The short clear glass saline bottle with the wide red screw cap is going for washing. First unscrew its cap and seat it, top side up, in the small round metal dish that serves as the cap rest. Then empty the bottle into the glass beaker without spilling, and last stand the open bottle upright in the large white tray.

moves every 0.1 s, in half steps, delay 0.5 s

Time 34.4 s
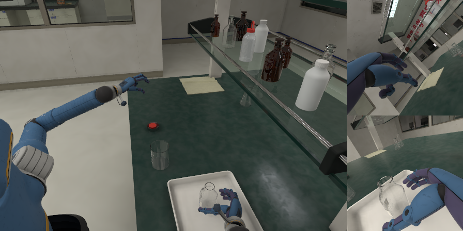C534 R540686380447553566578500563104t515482641i523601642m506602642r490602637e506673217 L454654541553565555455576453049t524461644i524397642m506396642r491477572e305693504

R506456488
R502476492
R500488496
hold
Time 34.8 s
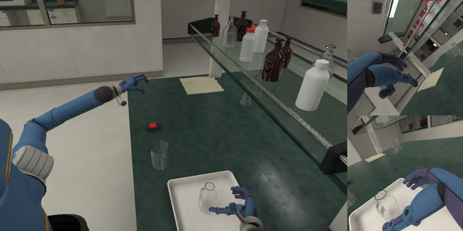C534 R546672373447554566578500563104t515482641i523601642m506602642r490602637e505668213 L454654541553565555455576453049t524461644i524397642m506396642r491477572e305693504

hold
hold
hold
R499498497
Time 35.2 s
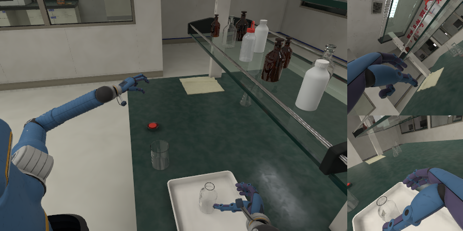C534 R547667372447553566578500563104t515482641i523601642m506602642r490602637e505666213 L454654541553565555455576453049t524461644i524397642m506396642r491477572e305693504

hold
hold
hold
hold
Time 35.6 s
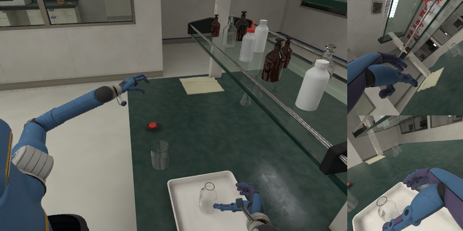C534 R547667372447553566578500563104t515482641i523601642m506602642r490602637e505666213 L454654541553565555455576453049t524461644i524397642m506396642r491477572e305693504

hold
hold
hold
hold
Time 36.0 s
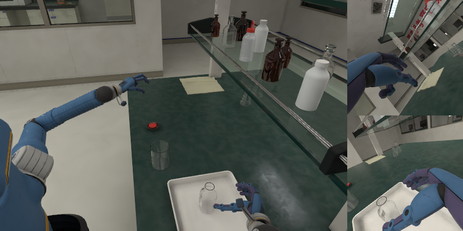C534 R547667372447553566578500563104t515482641i523601642m506602642r490602637e505666213 L454654541553565555455576453049t524461644i524397642m506396642r491477572e305693504

hold
hold
hold
hold
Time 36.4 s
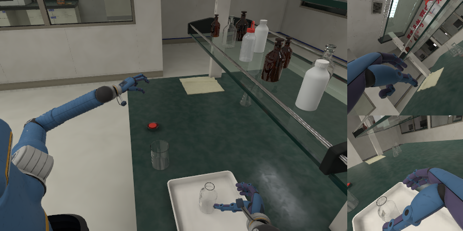C534 R547667372447553566578500563104t515482641i523601642m506602642r490602637e505666213 L454654541553565555455576453049t524461644i524397642m506396642r491477572e305693504

hold
hold
